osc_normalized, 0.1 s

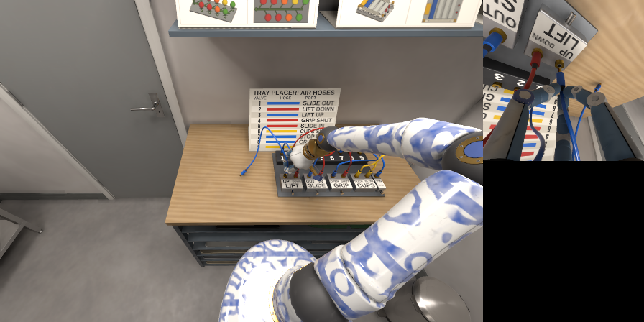R 509 -38 116, 31 28 -91, -10 96 26, 5, tips 0 -14 148, 5 5 147, -10 5 148. Base. Head 0 50. Camera 17 151 737, 64 0 -77, 0 -100 0

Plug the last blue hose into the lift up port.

[0.000, 0.000, 0.000, 0.000, 0.000, 0.000, 1.00, 0.000, 0.000, 0.000, 0.000, 0.000, 0.000, 0.000, 0.000, 0.000, 0.000, 0.000, 0.000, 0.000, 0.000]
